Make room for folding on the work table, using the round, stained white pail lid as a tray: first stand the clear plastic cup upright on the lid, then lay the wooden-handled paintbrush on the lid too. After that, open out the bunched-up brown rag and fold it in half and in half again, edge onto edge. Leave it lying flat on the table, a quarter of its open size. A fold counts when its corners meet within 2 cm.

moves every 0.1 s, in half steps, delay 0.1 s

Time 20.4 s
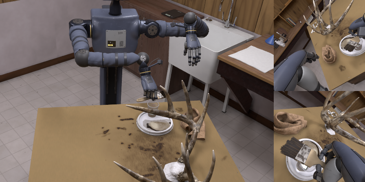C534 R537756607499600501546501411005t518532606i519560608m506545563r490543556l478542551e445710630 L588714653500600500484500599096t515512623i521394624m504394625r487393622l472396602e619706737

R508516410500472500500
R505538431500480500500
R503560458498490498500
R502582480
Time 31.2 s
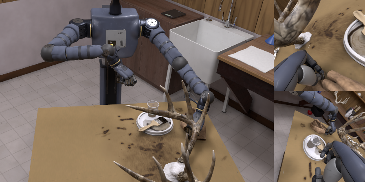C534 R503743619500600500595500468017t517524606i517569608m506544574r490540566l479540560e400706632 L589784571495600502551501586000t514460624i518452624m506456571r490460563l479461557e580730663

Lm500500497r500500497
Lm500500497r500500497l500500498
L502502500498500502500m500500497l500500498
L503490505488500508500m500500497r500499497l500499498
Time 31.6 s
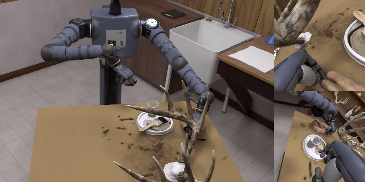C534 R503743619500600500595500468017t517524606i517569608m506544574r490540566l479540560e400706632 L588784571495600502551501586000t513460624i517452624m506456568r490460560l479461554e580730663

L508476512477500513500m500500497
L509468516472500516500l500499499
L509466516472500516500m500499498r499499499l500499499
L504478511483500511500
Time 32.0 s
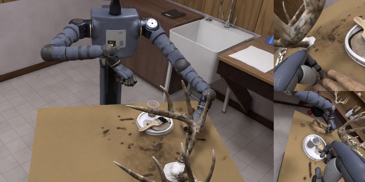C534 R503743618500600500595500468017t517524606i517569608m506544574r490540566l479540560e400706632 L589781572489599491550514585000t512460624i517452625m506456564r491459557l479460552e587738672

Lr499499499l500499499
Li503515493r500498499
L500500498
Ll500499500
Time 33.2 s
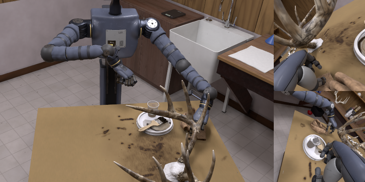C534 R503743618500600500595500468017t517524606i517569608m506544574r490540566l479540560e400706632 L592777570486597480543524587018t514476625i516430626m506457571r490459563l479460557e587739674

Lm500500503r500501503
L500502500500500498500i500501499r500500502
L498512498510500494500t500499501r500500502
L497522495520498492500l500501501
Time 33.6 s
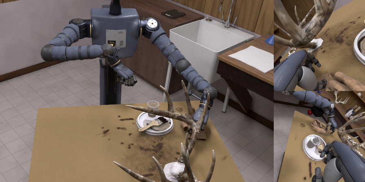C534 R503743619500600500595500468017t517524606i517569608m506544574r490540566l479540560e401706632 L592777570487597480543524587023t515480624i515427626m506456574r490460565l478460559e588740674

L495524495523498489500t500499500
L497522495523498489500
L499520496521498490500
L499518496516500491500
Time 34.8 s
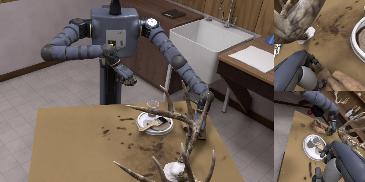C534 R503743619500600500595500468017t517524606i517569608m506544574r490540566l479540560e401706632 L591784569500600505543496590021t515478624i516428625m506456574r490460566l478461560e578727661

L502506500
hold
Lt500497500i499502500
Lt500495500i500503501
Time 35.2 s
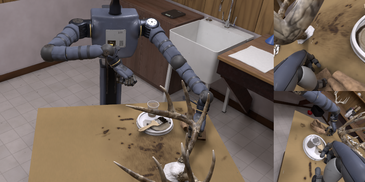C534 R503743619500600500595500468017t517524606i517569608m506544574r490540566l479540560e400706632 L591784569501600506543494590020t515478625i516428625m506456574r490460566l478461560e577726660

hold
Lt500495500i500504500
Lt500494500i500506500
Lt500494500i500506500
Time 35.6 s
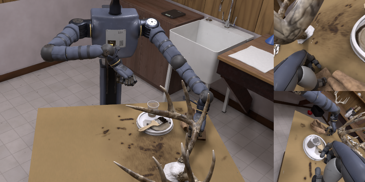C534 R503742619500600500595500468017t517524606i517569608m506544574r490540566l479540560e401706632 L592784569502600506543494590016t515475625i515431626m506456574r490460566l478461560e577726660

Lt500493499i500505500
Lt500493499i500506500
Lt500493499i500506500
Li501506500
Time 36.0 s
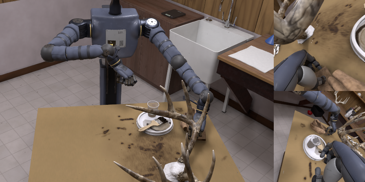C534 R503743619500600500595500468017t517524606i517569608m506544574r490540566l479540560e401706632 L592784569502600506543493590008t515470625i515438626m506456574r490460566l478461560e577726660

Lt500495500i501506500
Lt500495500i501506500
Lt500494500i500506500
Lt500493500i500506499
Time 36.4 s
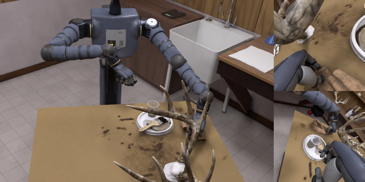C534 R503742619500600500595500468017t517524606i517569608m506544574r490540566l479540560e401706632 L592784569502600506543494590001t515467625i516445626m506456574r490460566l478461560e577726660

Lt500492499i501507498
Lt501494498
Lt501487496i502511496m500500498r500500498l501500499
Lt502481493i503517493m500500497r500500497l501500497
Lt502478493i503519492m500500497
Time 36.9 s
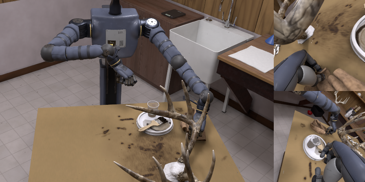C534 R503742619500600500595500468017t517524606i517569608m506544574r490540566l479540560e401706632 L592784569502600506543494590000t515465625i517449625m506456573r490460565l479461559e577726660

Lt502479492i503519492m500500497r500500497l501500497
Lm500500497r500500497l501499497
Lt501478492m500500497
Li503519491m500500497r500500497l500500498
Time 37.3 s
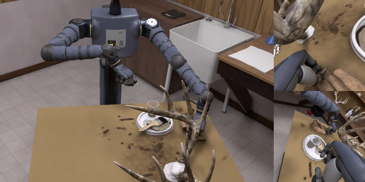C534 R503743619500600500595500468017t517524606i517569608m506544574r490540566l479540560e401706632 L592784569502600506543494590000t516465625i518450625m506456570r490460562l479461556e577726660

L500506500498500502500m500500497r500500497l500500498
L501496506488502508500m500500497l500500498
L505482513474502515500m500500497r499499498l500499498
L512470521467502519500m500500497r499499498
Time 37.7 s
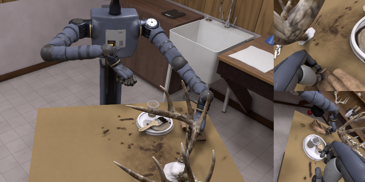C534 R502743618500600500595500468017t517524606i517569608m506544574r490540566l479540560e400706632 L591783570498600500544500590000t515464625i517449625m506456565r491460558l479460553e580730663

L512462527467502519500i504520491m500499498
L512458538470504516500r500499499l500499499e547542574
L512454546471506512500
L514446558473508510500r500499499
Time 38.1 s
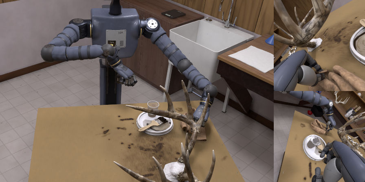C534 R503743619500600500595500468017t517524606i517569608m506544574r490540566l479540560e401707632 L594775575486597478544526586000t515463625i517449626m506455563r490459557l479459551e591742678

L514438567476510509500r500499499
L509430570484508507500
L499424567493506505500r500499499
L491420568498506502500
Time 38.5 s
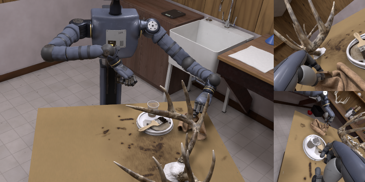C534 R503743619500600500595500468017t517524606i517569608m506544574r490540566l479540560e401707632 L596763587480592465547540579000t515463625i517449626m506455563r490458556l478459551e600746695

L489420569500506502500
L489418569502506502500
L491418570502506502500
L489418567500506502500
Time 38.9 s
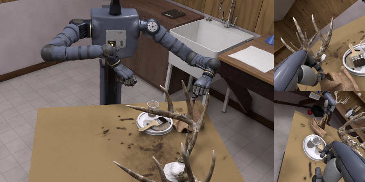C534 R503743619500600500595500468017t517524606i517569608m506544574r490540566l479540560e400707632 L594744603478591465549541577000t515463625i517449626m506455563r490457556l478459551e607742707

L488418565500508502500
L488418563500508502500e525460536
L489416559498508502500
L488414555497510503500
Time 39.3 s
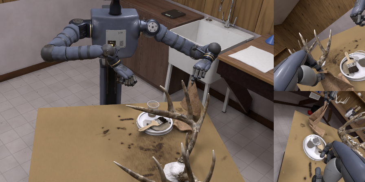C534 R503743619500600500595500468017t517524606i517569608m506544574r490540566l479540560e401707632 L592726617476591465553543574000t515463625i517449626m506455563r490457556l478459551e613735716

L487414550497510505500
L486414546495510505500
L487414542495512505500
L487414542495512505500
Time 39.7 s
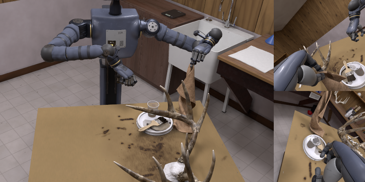C534 R503743619500600500595500468017t517524606i517569608m506544574r490540566l479540560e401707632 L589707628470588464556547568000t515463625i517449626m506455563r490457556l478459551e616728719

L485414542495512505500
L485414542495512505500
L487414540496512507500
L487414540496510507500
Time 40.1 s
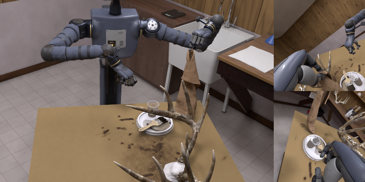C534 R503743619500600500595500468017t517524606i517569608m506544574r490540566l479540560e401707632 L586690636465586463560551562000t515463625i517449626m506455563r490457556l478459551e617721717

L487414540495510505500
L487416542495512505500
L486422538495512505500
L491450523
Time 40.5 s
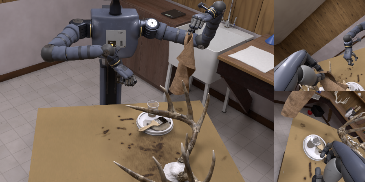C534 R503743619500600500595500468017t517524606i517569608m506544574r490540566l479540560e401707632 L583669646457583464563556554000t515462625i517449626m506455563r490457556l478459551e617713711

hold
hold
hold
L500500502
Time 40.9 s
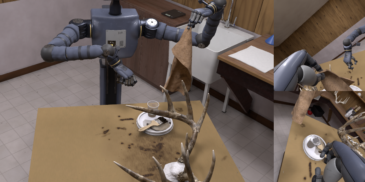C534 R503743619500600500595500468017t517524606i517569608m506544574r490540566l479540560e401707632 L582665648456582464563557552000t515462625i517449626m506455563r490457556l478459551e617710708

hold
hold
hold
hold
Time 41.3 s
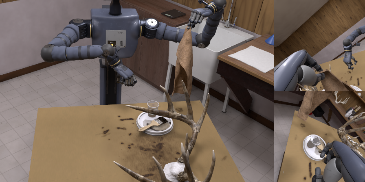C534 R503743619500600500595500468017t517524606i517569608m506544574r490540566l479540560e401707632 L582665648456582464563557552000t515462625i517449626m506455563r490457556l478459551e617711708

hold
hold
hold
hold
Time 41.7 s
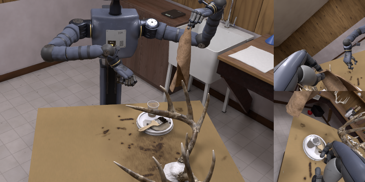C534 R503743619500600500595500468017t517524606i517569608m506544574r490540566l479540560e401707632 L582665648456582464563557552000t515462625i517449626m506455563r490457556l478459551e617711708

hold
hold
hold
hold
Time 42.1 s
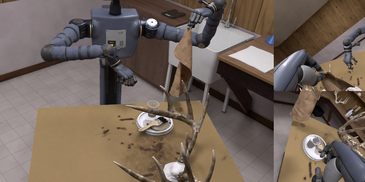C534 R503743619500600500595500468017t517524606i517569608m506544574r490540566l479540560e401707632 L582665648456582464563557552000t515462625i517449626m506455563r490457556l478459551e617711708

hold
hold
hold
hold
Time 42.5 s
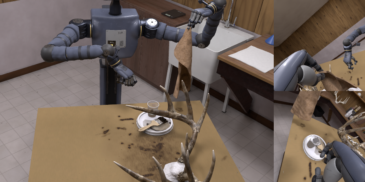C534 R503743619500600500595500468017t517524606i517569608m506544574r490540566l479540560e401707632 L582665648456582464563557552000t515462625i517449626m506455563r490457556l478459551e617711708

hold
Rt500500501i500501501
Rt501497506i499506509
Rt502484516i498519516
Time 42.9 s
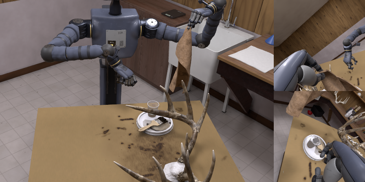C534 R503743619500600500595500468018t517524607i517570608m506544574r490540566l479540560e401707632 L582665648456582464563557552000t515462625i517449626m506455563r490457556l478459551e617711708

Rt501474517i498530514
Rt498470510i500525507
Rt498478502
Rt497489499i500507499
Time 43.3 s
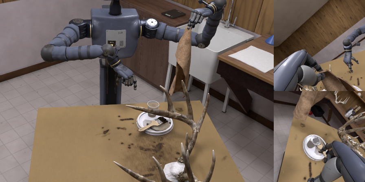C534 R503743619500600500595500468062t517495624i515601624m506544574r490540566l479540560e401707632 L582665648456582464563557552000t515462625i517449626m506455563r490457556l478459551e617711708

Rt499495499i500504499
hold
hold
hold
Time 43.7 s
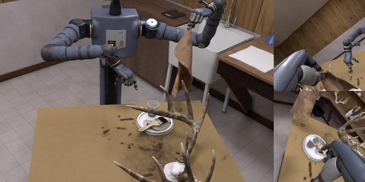C534 R503743619500600500595500468072t515488623i515606624m506544574r490540566l479540560e401707632 L582665648456582464563557552000t515462625i517449626m506455563r490457556l478459551e617711708

hold
hold
hold
R459502491499492496500t500508501i500485502 L461496508500502500500e501498504
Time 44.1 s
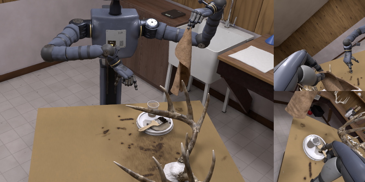C534 R503743619500600500595500468072t515487623i515606623m506544574r490540566l479540560e401707632 L582665648456582464563557552000t515462625i517449626m506455563r490457556l478459551e617711708

R416506482498484491500t500512501i500482502 L420492517
R396508477499482487500t500513501i500484501 L399490521500504500500
R395506477499482487500t500513500i500488500 L398490518
R400508478498482489500t500513500i500495500 L405492512500504502500
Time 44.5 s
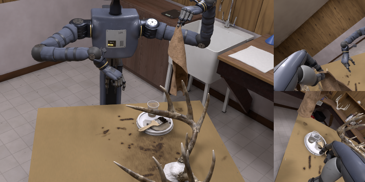C534 R489744615506600499597494477053t516499624i515589625m506544574r490540566l479540560e386710638 L569664651456582464564557551000t515462625i517449626m506455563r490457556l478459551e617710708

R406508481498480489500t500512500i500495500 L412496507500504502500
R407510484498480489500t500505500i500496500e434510557 L412498499500504502500
R403512487501482488500t500504500e442506557 L407496494500504502500
R399514492501482488500i500496500 L404496489500506500500
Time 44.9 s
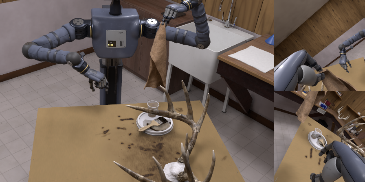C534 R466746611516599499598484493035t516512624i515581625m506544574r490540566l479540560e370714651 L546663652454582466566557549000t515462625i517449626m506455563r490457556l478459551e615708700

R399516494501480488500i500499500 L405500485500506500500
R401516495501480486500t500503500i500496500 L408500482500506502500
R403514495503480486500t500501500i500501500 L410500482498506502500
R402514497503480488500 L410500482
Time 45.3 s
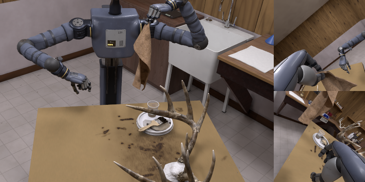C534 R444749610526596503596474506031t515515624i515577625m506544574r490540566l479540560e359716663 L525663649453582468568557547000t515462625i517449626m506455563r490457556l478459551e609703687

R402516497501480488500 L408500482500504500500
R400516497501480488500 L405500483500506500500
R409514496503482488500e494496509 L405498483500506502500
R445510498501488494500 L408498482500504502500
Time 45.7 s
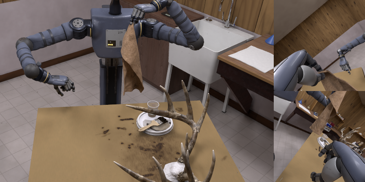C534 R422752610535593508591464520032t515515624i515579625m506544574r490540566l479540560e356717670 L504663645452583470570556544000t515462625i517449626m506455563r490457556l478459551e599698674

L410500482500504502500
R502500500 L410500482498506502500
R502500500 L416500483
R500500500500500500500 L447500490500502500500
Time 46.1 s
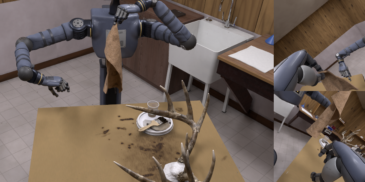C534 R418753609536593509590463523032t515515624i515579625m506544574r490540566l479540560e355716670 L484663641451582472571557541000t515462625i517449626m506455563r490457556l478459551e585692662

hold
hold
hold
L504498501500500502500
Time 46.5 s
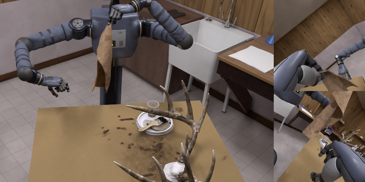C534 R418753609537593509590462523032t515515624i515579625m506544574r490540566l479540560e355716670 L479663640451582472572557541000t515462625i517449626m506455563r490457556l478459551e580690659

hold
hold
hold
hold
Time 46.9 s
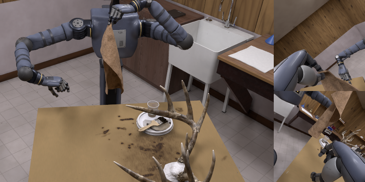C534 R418753609536593509590462523032t515515624i515579625m506544574r490540566l479540560e355716670 L479663640450582472571557541000t515462625i517449626m506455563r490457556l478459551e581691659

hold
hold
hold
hold
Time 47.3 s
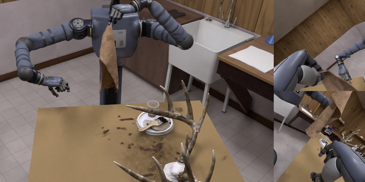C534 R418753609536593509590462523032t515515624i515579625m506544574r490540566l479540560e355716670 L479663640450582472571557541000t515462625i517449626m506455563r490457556l478459551e581691659

hold
hold
hold
hold
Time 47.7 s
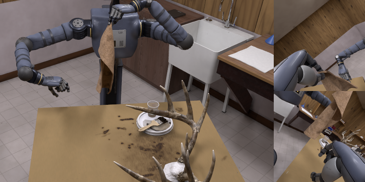C534 R418753609536593509590462523032t515515624i515579625m506544574r490540566l479540560e355716670 L479663640450582472571557541000t515462625i517449626m506455563r490457556l478459551e581691659

hold
hold
hold
hold
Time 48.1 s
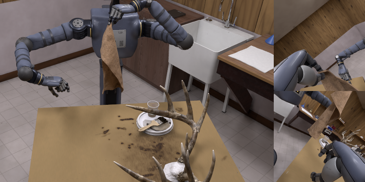C534 R418753609536593509590462523032t515515624i515579625m506544574r490540566l479540560e355716670 L479663640450582472571557541000t515462625i517449626m506455563r490457556l478459551e581691659

hold
hold
hold
hold
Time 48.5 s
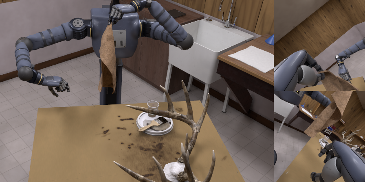C534 R418753609536593509590462523032t515515624i515579625m506544574r490540566l479540560e355716670 L479663640450582472571557541000t515462625i517449626m506455563r490457556l478459551e581691659

hold
hold
hold
hold
